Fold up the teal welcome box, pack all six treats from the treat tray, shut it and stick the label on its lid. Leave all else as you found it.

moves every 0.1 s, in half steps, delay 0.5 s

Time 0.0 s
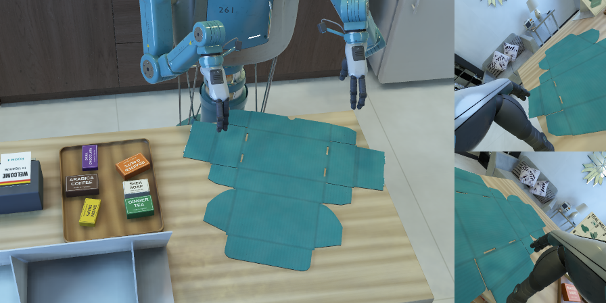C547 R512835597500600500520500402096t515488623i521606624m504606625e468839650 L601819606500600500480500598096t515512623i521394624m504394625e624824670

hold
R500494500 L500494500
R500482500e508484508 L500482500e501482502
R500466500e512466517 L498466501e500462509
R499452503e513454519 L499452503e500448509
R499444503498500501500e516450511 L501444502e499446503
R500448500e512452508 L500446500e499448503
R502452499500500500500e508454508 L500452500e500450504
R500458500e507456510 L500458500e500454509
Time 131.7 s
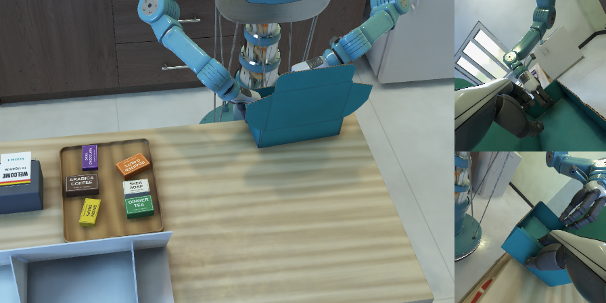C547 R532851607500600500598500522003t515553623i521570624m504571624e468793655 L570827615478597492593523529032t515477624i521430625m504429625e641796681

L548564514505504487500
L524578509504502494500
L508570503
L500558500
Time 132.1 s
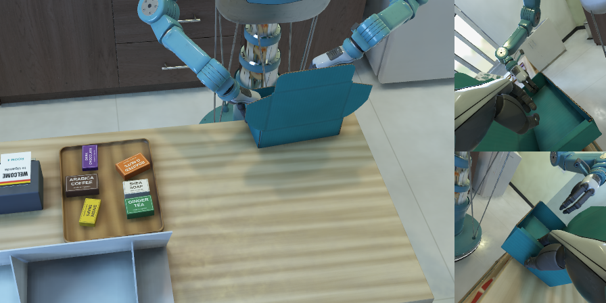C547 R532851607500600500598500522003t515553623i521570624m504571624e468794655 L589828621496600498597505526027t515473624i521432625m504431625e653790684

L499546498499500498500
L499532498
L499516498
Rt506532481
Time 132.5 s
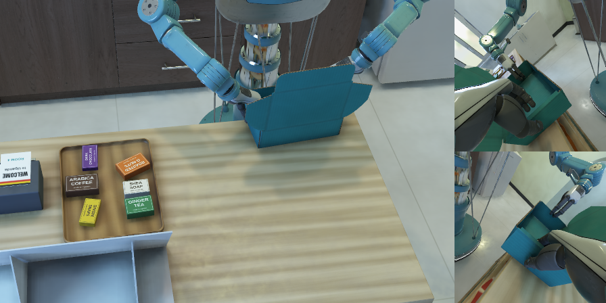C547 R532851607500600500598500522003t515553623i521570624m504571624e468794655 L594841623500600500597500524031t515476624i521431625m504430625e653792687

hold
hold
hold
hold
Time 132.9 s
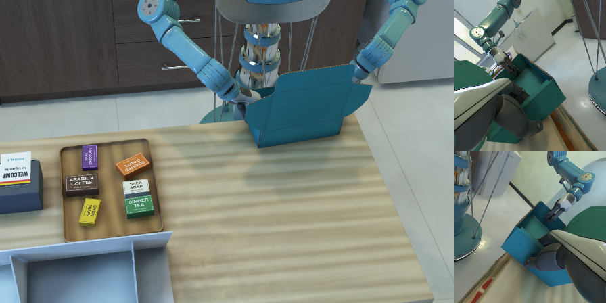C547 R532851607500600500598500522003t515553623i521570624m504571624e468794655 L594848622501600500597500524031t515476624i521431625m504430625e651794688

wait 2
Lt500494500i500505500m500505500
hold
Li500505500m500505500
Lt500495500i500505500m500505500
Li500505500m500505500
Lt500496500i500505500m500505500
Lt500496500i500505500m500505500
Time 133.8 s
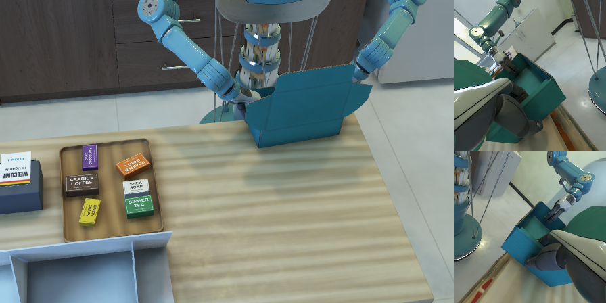C547 R532851607500600500598500522003t515552623i521570624m504571624e468794655 L594848622501600500597500524023t515472624i521434625m504434625e651794688

Lt500496500i500505500m500505500
Lt500496500i500500499m500501500
Lt500495500i500499500
Rt506532481m500486494 Lt500492498i500507498m500504499
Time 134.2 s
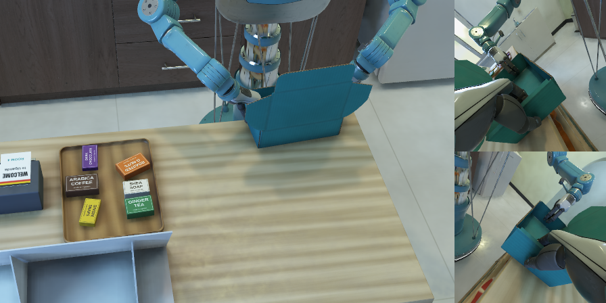C547 R532851607500600500598500522003t515552623i521570624m504571624e468794655 L594848622501600500597499524013t515467624i521440625m504440625e651794688

Lt502478491i499519494m501510496
Lt505466481i498527487m501515492
Lt505463478i498528485m501515492
Lt505462478i497528485m501516492
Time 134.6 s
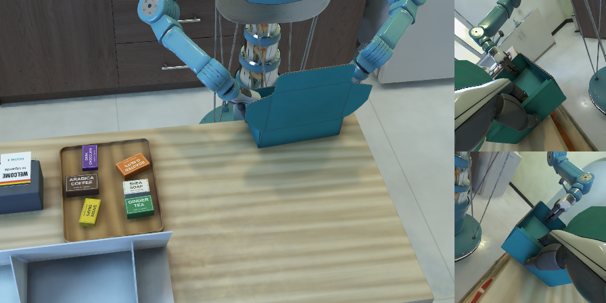C547 R532851607500600500598500522003t515552623i521570624m504571624e468794655 L594848622501600500597500524008t515464625i521441625m504441626e651794688

hold
R500496500 L500496500
R500490500 L502490499m499515492
R500482500 L502484499
R498480501 L502480499
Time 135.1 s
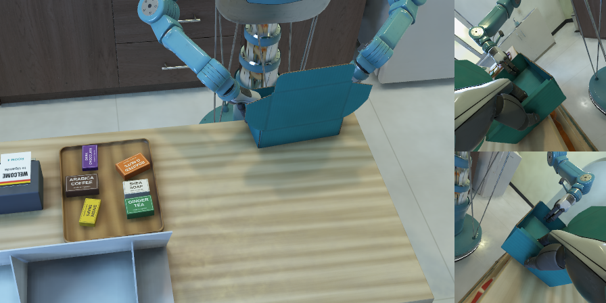C547 R532851607500600500598500522003t515552623i521570624m504571623e468794655 L594848622500600500597500524003t515462624i521444625m504444625e651794688

R498480501 L500478500
R498480501 L498480501
R500482500 L498484501
R501486502 L500488500
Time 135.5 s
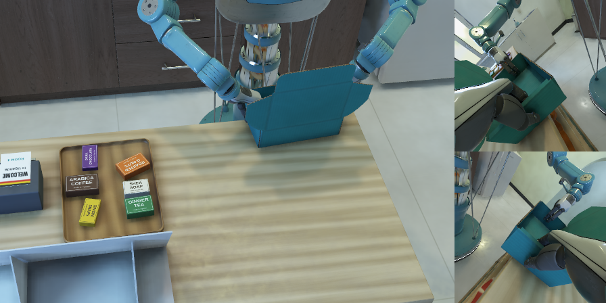C547 R532850607500600500598500522003t515552623i521570624m504571623e467793655 L594847622500600500597500524003t516462624i522444625m504444625e652794687

hold
Rt506531482m501486494
hold
hold
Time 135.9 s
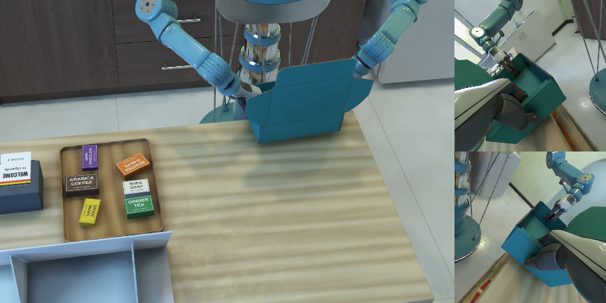C547 R532846607500600500598500522003t515552623i521570624m504571623e466792655 L594843622500600500597500524003t515462624i522445625m503444625e653792687

B502497499
B506488497
B513476493
B519464490
B524455488
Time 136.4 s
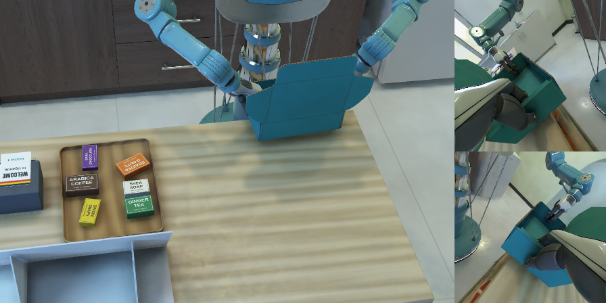C547 R532844608500600500598500522003t515552623i521570624m505571623e465792655 L594842622500600500597500524003t515462624i522445625m503444625e653792687

L497498497 B527449486
B528447485
B527448485
B525452487
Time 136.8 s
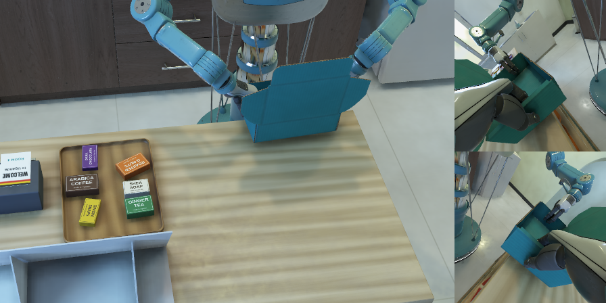C547 R524844603500600499598501520003t515552623i521570624m505571623e456792650 L586842617500600500597500523003t515462624i522445625m503444625e644792679

R503498501 B521460489
B515470492
L503500503 B509482495
hold
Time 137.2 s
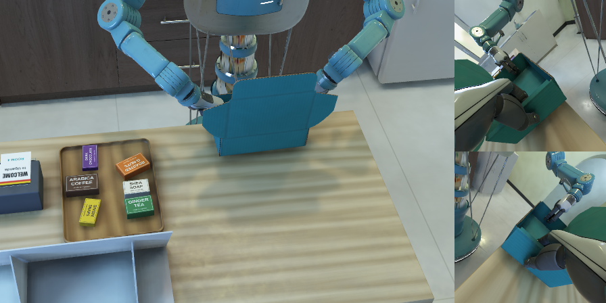C547 R495845587500600500599500516003t515552623i521570624m505571623e432792638 L558842598500600500598500518003t515462624i522445625m503444625e621792659

hold
R504504500 L503504501 B500500500
R502510499 L500510500
R497518497 L496516500
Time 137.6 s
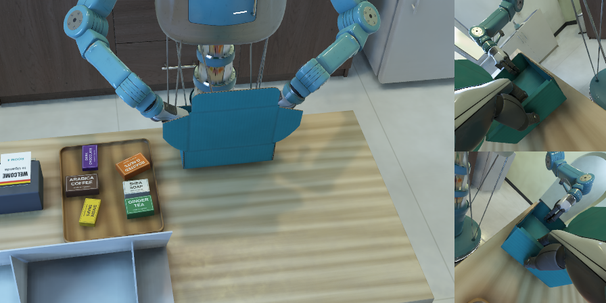C547 R478845579500600500599500513003t515552623i521569624m505571623e417792632 L541842588501600500599499516003t515462624i522445625m503444625e606792647

R500518500 L498518501
R501518502 L503518501
R498518501 L500516500
R497514499 L497514499
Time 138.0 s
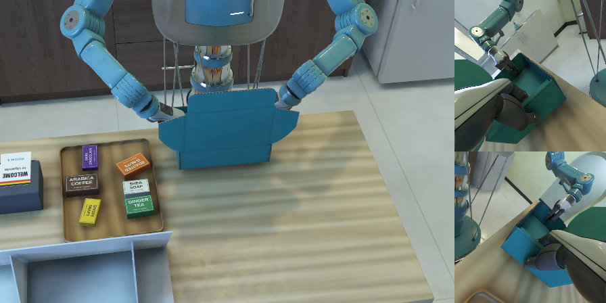C547 R479845579500600500599500513003t515552623i521569624m505571623e417792632 L542843588500600500599500516003t515462624i522445625m503445625e606792647

R500508500 L499512498
R503506501 L502508499
R501506502 L500506500
hold
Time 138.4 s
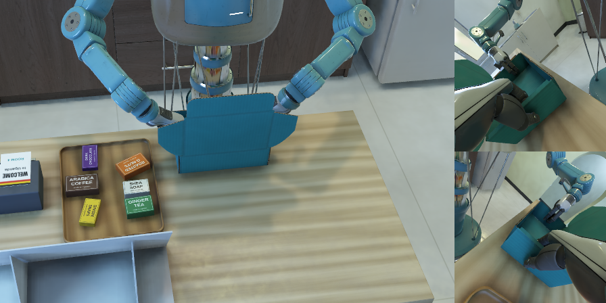C547 R479849579500600500599500513003t515552623i521569624m505571623e418793632 L542846588500600500599500515003t515462624i522445625m503444625e605794648

hold
hold
R509500500t505524488i499483495m500489496 Lt504470485i498521490m502512494
R516500502t501508497i500494499m500496499 L503500501t501489496i499507497m501504498
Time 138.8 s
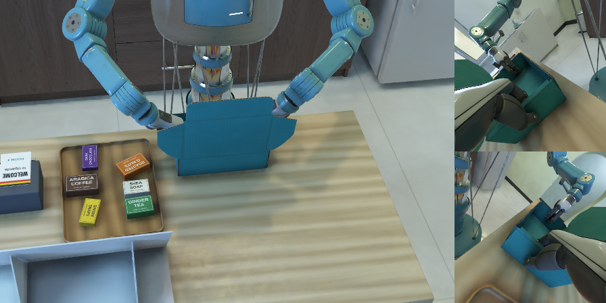C547 R479851579500600500599500513003t515552623i521569624m505571623e419794632 L542848588500600500599500515003t515462624i522445625m503444625e604794648

R521498504t500500499i500501500m500501500 Lt500501500i500499500m500499500
R522492506t500500499i500502500m500502500 L500494500i501498500m499498500
R517458504t500501499i500504500m500503500 L499462503t500500499i501497500m499497500
R512420501t500502498i500504500m500504500 L499426503t501498499i500497500m499497500
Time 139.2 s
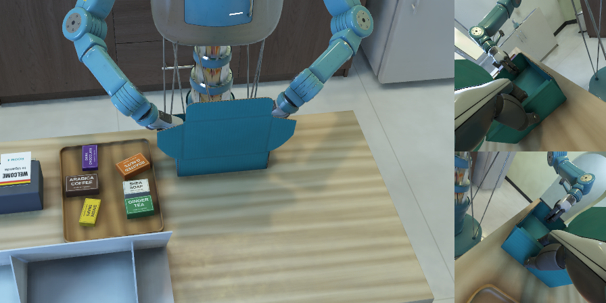C547 R479851579500600500599500513004t515551624i521569624m505570623e419794632 L542848588501600500599499515003t515463624i521445625m503445625e604794648

R505400498t501498498i500506500m500507500 L497406503t501500499i500494500m500494500
R499400498502504499500t501487498i500508500m500509501 L501406502501500502500t501505499i500489500m501490500
R484414494502522499500t501478498i500506501m500506502 L519414503501494513500t500507499i500489500m501489500
R468434492500542500500t500479499i500502501 L542424506500488524500t500507499m501493500
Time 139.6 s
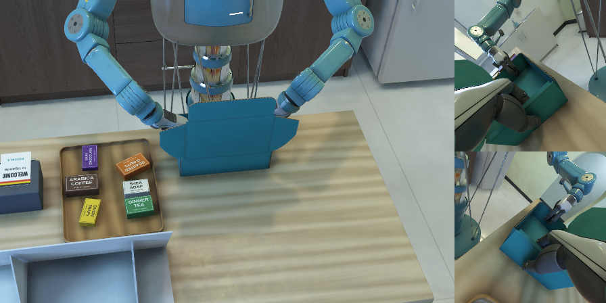C547 R482846580500600500599500513013t515544625i521571624m505572623e420794632 L542843588501600500599499516012t514470625i522443625m503443625e606793648

R454454494500552500500t500490501i500498501m499499501 L561444510500482535500t500503500
R448466492500556500500i500497500m499497500 L575458511500478544500
R448474492500558500500t500502501i500496500m500496500 L582466508499476548500
R452476495500558500500i500498500m500496500 L586468506499476548500
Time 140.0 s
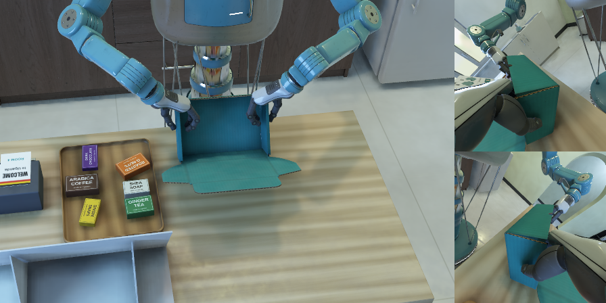C547 R481827579500600500600500502037t516528623i521580625m505581625e415788630 L545825589495600500598505519029t515475624i522432625m503432625e611788647

R452476495500558500500i500498500m500496500 L584472507499476548500t500499500
R451476493500558500500i500497500m500496500 L582474508499474548500
R452476490502558499500i500496500m500495500 L580472508499474548500
R451476489502558499500i500496500m500495500 L576472508500476544500
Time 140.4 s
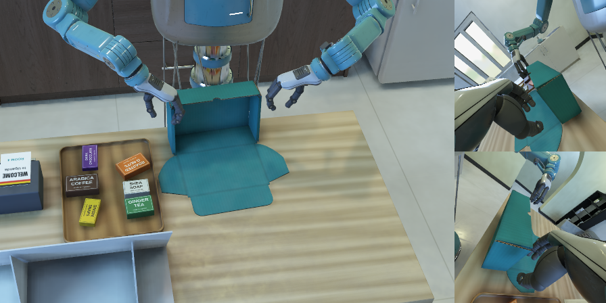C547 R470820578500600500592500462039t515523624i521576626m504578625e404786637 L559815591465593496588535533032t515477624i522430625m504430625e622787661

R454476490500556500500i500497500m500497500 L548482505499486529500
R458478494501552502500i500498500
R474486496501534502500
R490494498500514500500 L500502500
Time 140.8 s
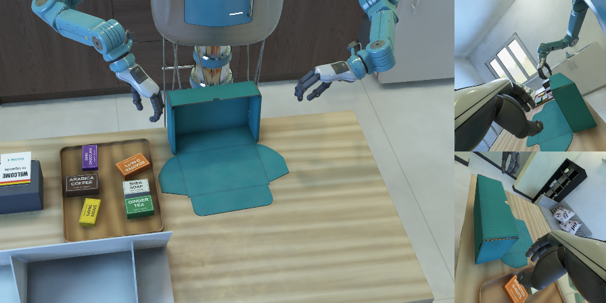C547 R460814576500600500569500427034t516524624i521573626m504572625e396784643 L575808592436576486563562547031t515476624i522430625m504430625e626789676

hold
hold
hold
B500495505
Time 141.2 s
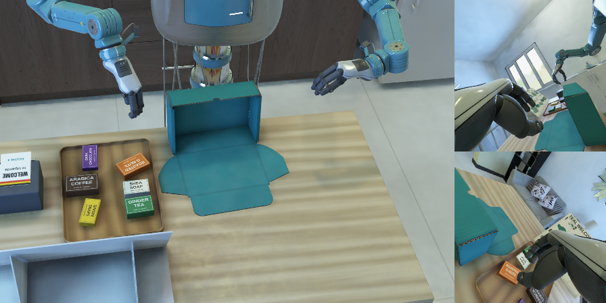C547 R453811575500600501544501410031t516524624i521570626m504570625e394782646 L578806592431570483556567549031t515476624i522430625m504430625e626790680

B501483517
B503468533
B504459543
B504459542
B503469532
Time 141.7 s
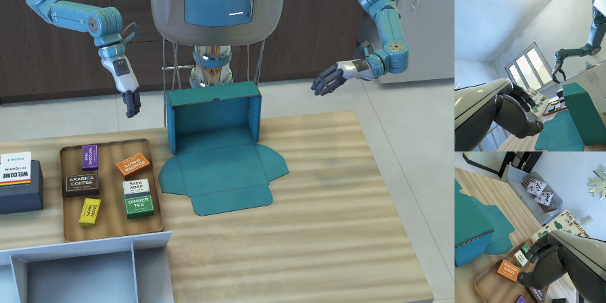C547 R453810575500600500544501410031t516524624i521570626m504570625e393782645 L579807592431570483556567549031t515476624i522430625m504430625e625790680

B501485515
hold
hold
hold
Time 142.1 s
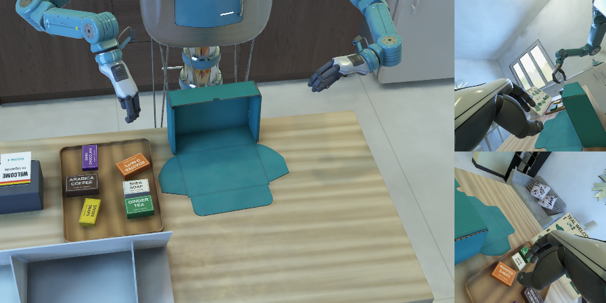C547 R451811566500600501553501415031t516524624i521570626m504570625e384782630 L574806598433571476550567555031t515476624i522430625m504430625e611790691

hold
hold
hold
hold
